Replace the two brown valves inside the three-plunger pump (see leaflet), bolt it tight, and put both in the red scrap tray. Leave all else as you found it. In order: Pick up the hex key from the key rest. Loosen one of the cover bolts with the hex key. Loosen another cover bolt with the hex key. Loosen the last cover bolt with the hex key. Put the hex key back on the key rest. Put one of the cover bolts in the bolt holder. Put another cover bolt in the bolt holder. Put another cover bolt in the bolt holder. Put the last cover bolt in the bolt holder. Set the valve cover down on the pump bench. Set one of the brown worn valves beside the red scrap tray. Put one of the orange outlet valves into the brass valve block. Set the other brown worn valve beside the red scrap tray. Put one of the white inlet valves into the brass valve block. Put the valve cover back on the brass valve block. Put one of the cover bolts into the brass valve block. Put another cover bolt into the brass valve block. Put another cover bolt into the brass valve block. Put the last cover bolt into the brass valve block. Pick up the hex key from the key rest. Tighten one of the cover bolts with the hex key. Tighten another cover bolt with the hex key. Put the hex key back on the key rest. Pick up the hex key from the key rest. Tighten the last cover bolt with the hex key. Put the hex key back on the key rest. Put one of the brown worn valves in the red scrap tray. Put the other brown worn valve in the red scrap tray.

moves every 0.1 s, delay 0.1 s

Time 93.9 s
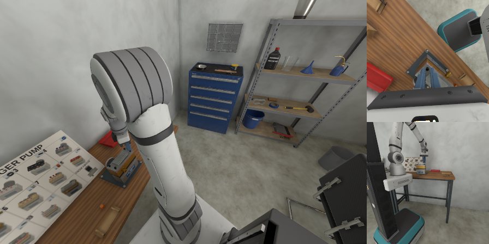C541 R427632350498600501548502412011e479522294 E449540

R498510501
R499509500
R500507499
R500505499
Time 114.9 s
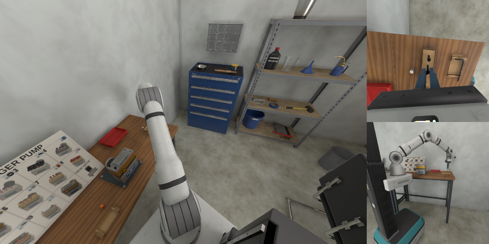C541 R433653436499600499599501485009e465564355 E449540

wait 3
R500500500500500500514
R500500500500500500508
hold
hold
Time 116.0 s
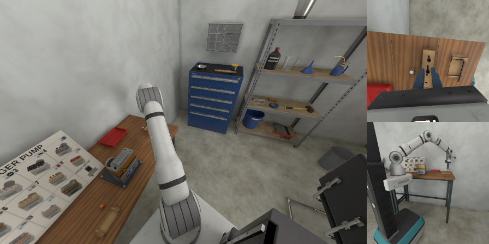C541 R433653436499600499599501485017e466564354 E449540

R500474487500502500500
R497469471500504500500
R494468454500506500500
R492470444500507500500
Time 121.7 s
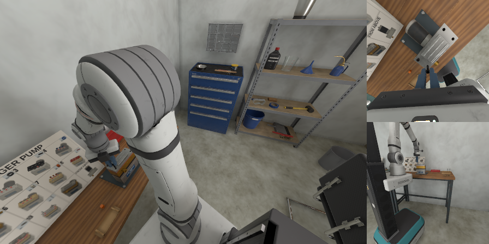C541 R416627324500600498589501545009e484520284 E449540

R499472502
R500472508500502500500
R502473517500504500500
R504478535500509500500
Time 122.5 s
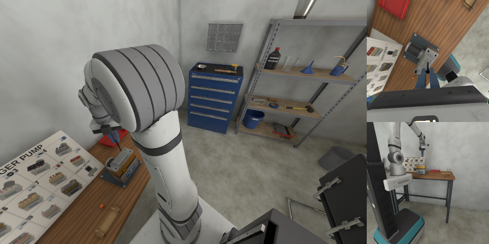C541 R419611350499600497597502524009e482521290 E449540

R509503569501517500500
R510505569501517500500
R510506567501516500500
R509508567501516500500
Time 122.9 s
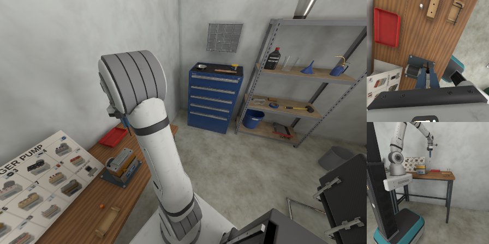C541 R423613378499600497600501502009e475526306 E449540

R508510568501516500500
R509515568501517500500
R510520566501516500500
R511526564501516500500
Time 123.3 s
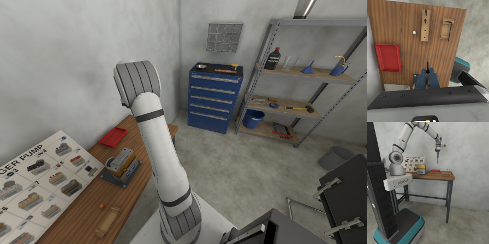C541 R427619408498600498597501477009e470536326 E449540

R511531561501515500500
R507535553501513500500
R504536542501510500500
R501532524501506500500
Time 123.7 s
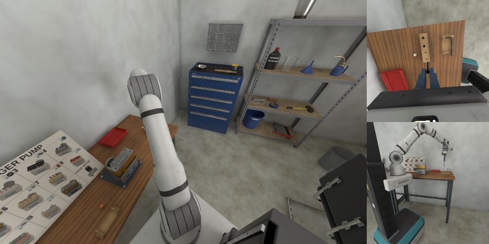C541 R430631426498600498592501462009e467550343 E449540

R500525510
R500514502
R500505500500500500500
hold
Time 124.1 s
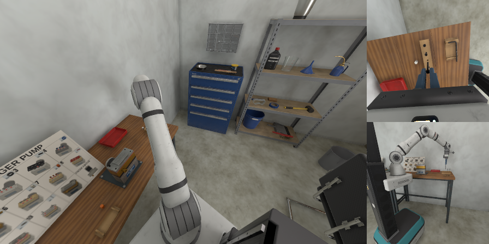C541 R431638429498600499592502460009e466554347 E449540

hold
R499505500
R498509500501500499500
R498511500
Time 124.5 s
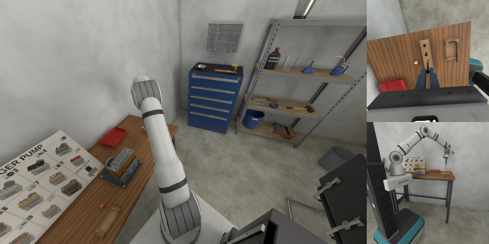C541 R430640429498600499591501460009e466555347 E449540

R499508499
R500506499
R500504500
R500503500
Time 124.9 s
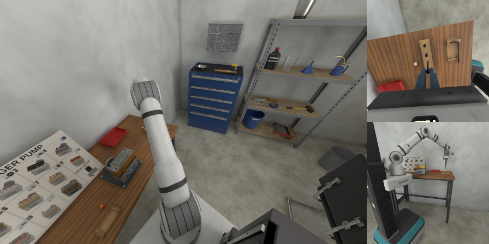C541 R430642429499600500591501460009e465555347 E449540

R500503500
R500504500
R500504500
R500503500
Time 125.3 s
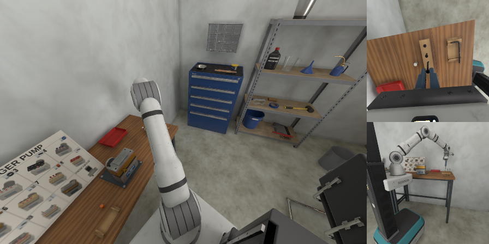C541 R430644429499600500591501460009e465556348 E449540

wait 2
R501499500
R501497500
hold
R501498499
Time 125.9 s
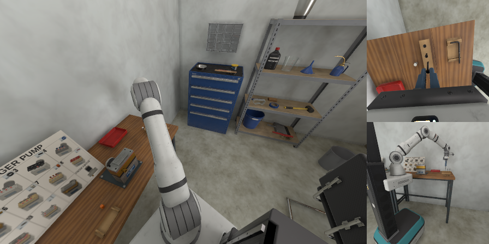C541 R430643429499600500591501460009e465556348 E449540

R500501499
R500502500
R500504500
R500504500
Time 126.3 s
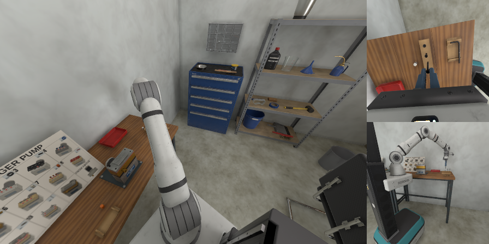C541 R430644429499600500591501460009e465556348 E449540

hold
hold
hold
R500503499
R500508499
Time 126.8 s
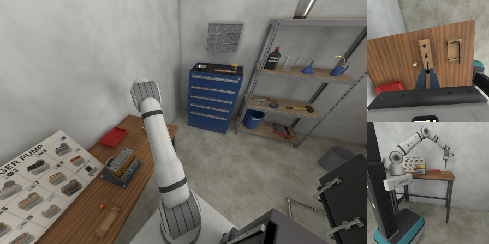C541 R430645429499600500591501460009e465556348 E449540

R500512500
R500514501
R500513500
R501512499
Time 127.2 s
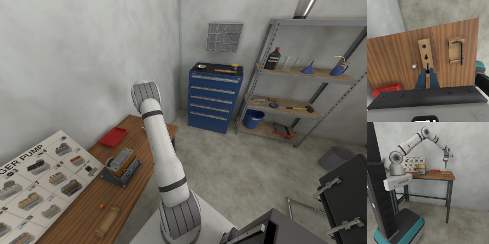C541 R430650429499600500591501460009e465558349 E449540

R500509499
R500508500
hold
hold
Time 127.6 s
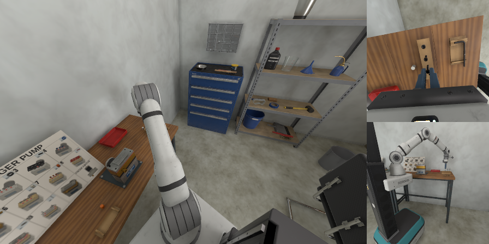C541 R430654429499600500591501460009e464559350 E449540

hold
R500500499500500500514
R500500500500500500508
hold
hold
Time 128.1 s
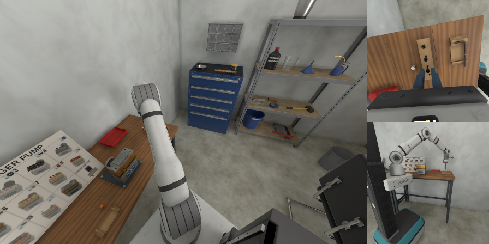C541 R430653429499600500591501460017e464559350 E449540

R501498499
R500489497
R500478493500501500500
R495470479500504500500
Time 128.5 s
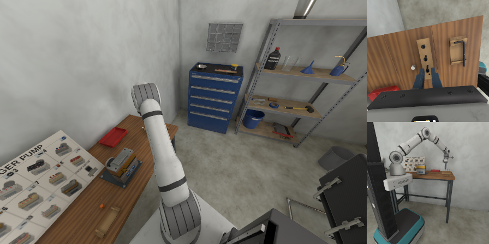C541 R430649428499600500591501459017e465556348 E449540

R491468462500507500500
R488469447500510500500
R488471440499511500500
R488475437499512500500
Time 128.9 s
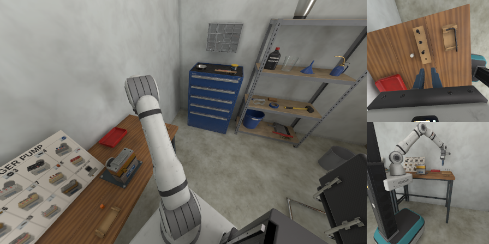C541 R427639412499600500587501450017e466542333 E449540

R487478436499512500500
R487482436499512500500
R487485436499512500500
R487487435499512500500
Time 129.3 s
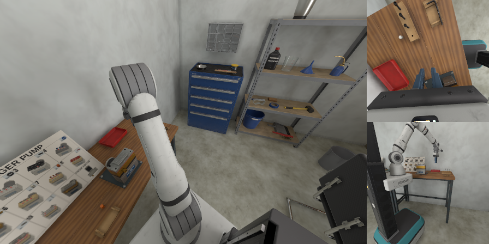C541 R421630387498600500577501436017e469531315 E449540

R486487432499512500500
R485489431499512500500
R484491431499513501500
R484494432499513501500
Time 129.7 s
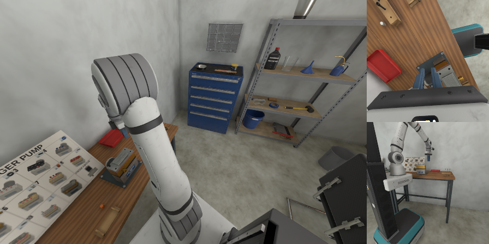C541 R415625357498600500564501423017e474524299 E449540

R485497433499512500500
R486505439499511500500
R486512449499510500500
R491518467499507500500
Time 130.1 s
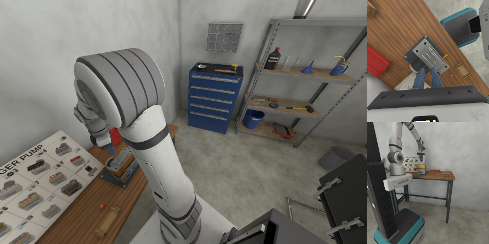C541 R410626335498600501552502415017e477522289 E449540

R495519483
R499513495
hold
R500500500500500501500
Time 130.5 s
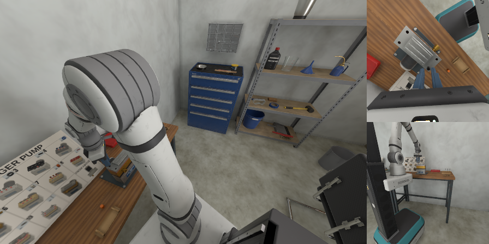C541 R409632328498600500549501413017e475522289 E449540

hold
hold
R499504499
R499509499
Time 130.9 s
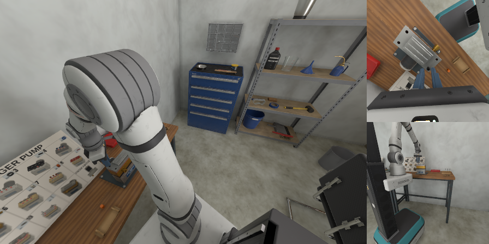C541 R409632328498600500548501413017e475522289 E449540

R500511499
R501509500
R501507500
R501505500
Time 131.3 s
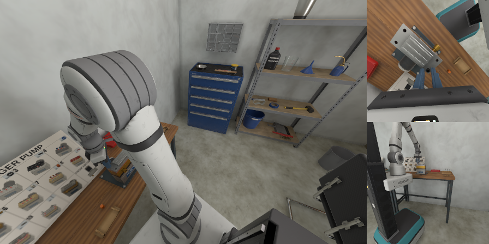C541 R409636328498600500549501413017e473523290 E449540

hold
R500501500
hold
R500501500
hold
R500501500500500500483
hold
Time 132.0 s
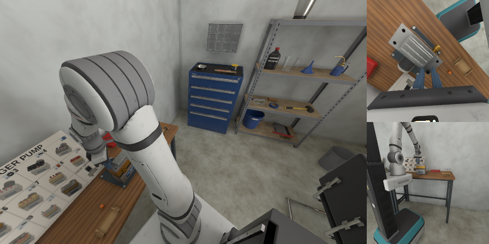C541 R409637328497600500549502413016e472523290 E449540

hold
hold
hold
hold
R500501500500489500500
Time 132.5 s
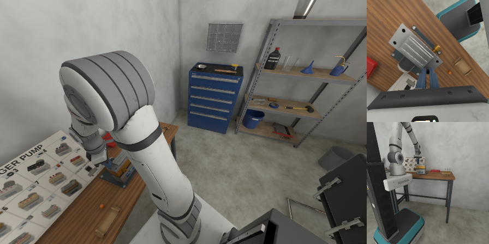C541 R409637328497600500549502413008e473523290 E449540

R500500500500470500500
R500500500500453500500
R500500499500443500500
R500500499500440500500
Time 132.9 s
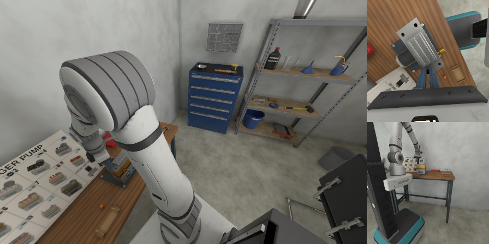C541 R408637328497600499582502443008e473523290 E449540

R501500499500440499500
R501500499500453499500
R501499499500475500500
R501498499499492500500
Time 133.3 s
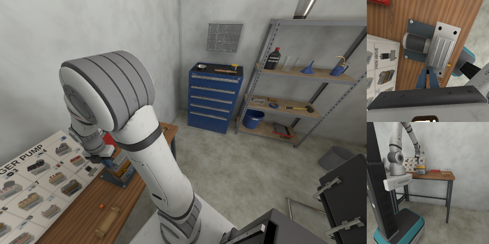C541 R408636327498600498599502513008e473523290 E449540

hold
hold
hold
R501490499
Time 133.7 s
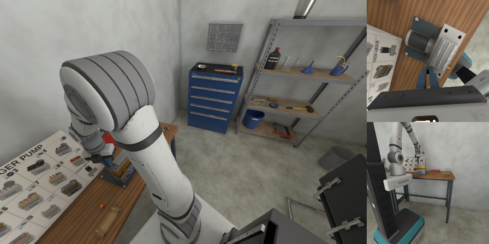C541 R408636327498600498599502515008e473523290 E449540

R502480499
R501474499
R501475499
R500475499
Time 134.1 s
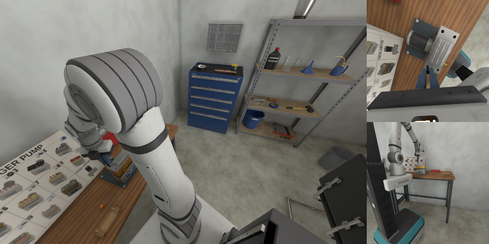C541 R408627327499600498599502514008e477522288 E449540

R500474500
R500472502
R501471507500501500500
R504472524500503500500
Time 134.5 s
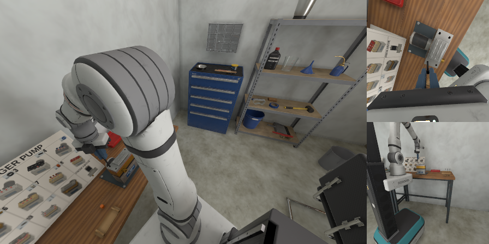C541 R408616328499600498599502514008e482520285 E449540

R507476543500504500500
R510485557500505499500
R513495562501505499500
R515503564501506500500
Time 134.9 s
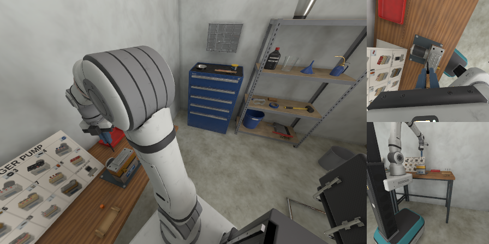C541 R412610348499600497600501507008e479522291 E449540

R516508565501506500500
R516511565501506500500
R515514563501505499500
R513516562501505500500
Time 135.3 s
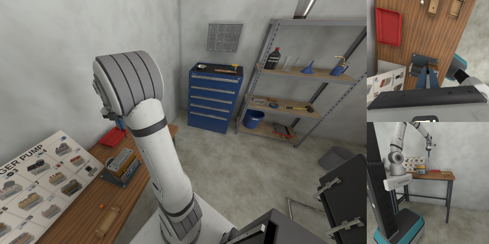C541 R418613374499600498600501499008e474526305 E449540

R511518562501505500500
R512521561501506500500
R513525561500506500500
R513527559500505500500
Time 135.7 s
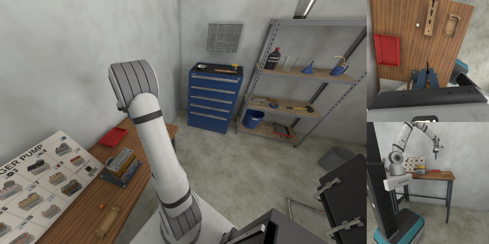C541 R423621398498600497600501492008e469534323 E449540

R511528557501505500500
R509529550501504500500
R507530541501504500500
R504527525
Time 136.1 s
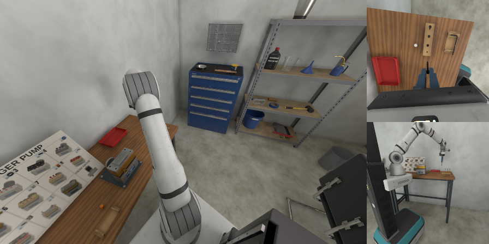C541 R427633418498600497599501486008e466547339 E449540

R501521510
R499511501
hold
hold
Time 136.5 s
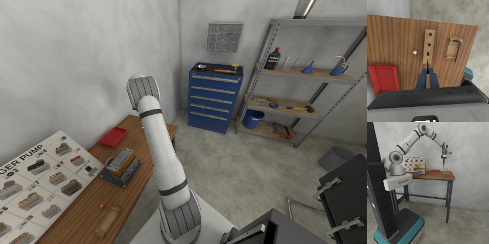C541 R428638421498600498599501485008e466550342 E449540

hold
R500503501499500499500
R500507503497500499500
R499510502
R499509500
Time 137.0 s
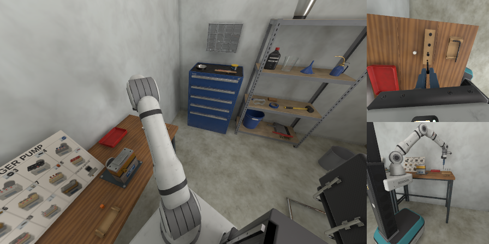C541 R427641422499600495599500485008e465552344 E449540

R500507499
R500505500
R500504501
R500503500
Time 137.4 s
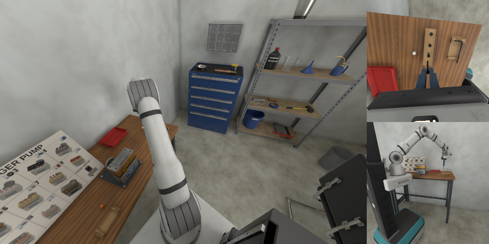C541 R427643422499600496599500485008e464553345 E449540

R501503499
R501503499
R501502500
hold
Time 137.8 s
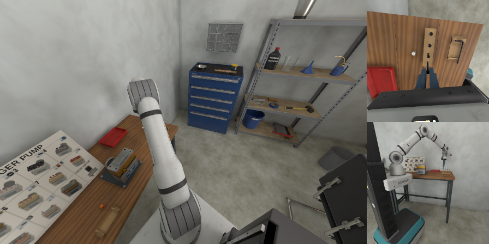C541 R427644422499600496599500485008e464553345 E449540

hold
hold
R500504500
R500509501
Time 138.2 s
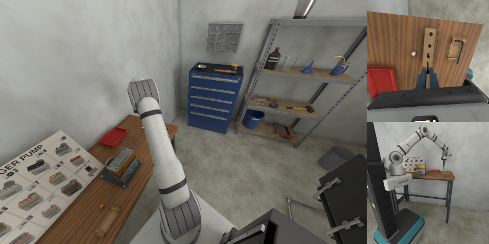C541 R428645422499600496599500485008e464553345 E449540

R499514501
R499515500
R500514499
R500513499
